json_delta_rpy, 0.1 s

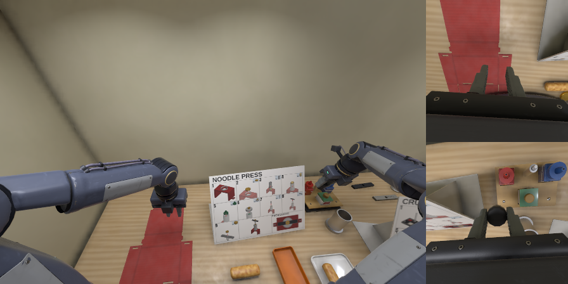R 481 -489 196, 21 10 -97, 8 -99 -9, 32. L 362 140 191, 0 0 -100, 0 -100 0, 30. Base. Camera 60 -2 743, 80 -1 -60, -1 -100 0

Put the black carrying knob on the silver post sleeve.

{"right": {"position": {"x": 16.8, "y": -16.3, "z": -0.7}, "rotation": {"roll": 0.7, "pitch": -0.1, "yaw": -0.2}, "grip": 0.00}}
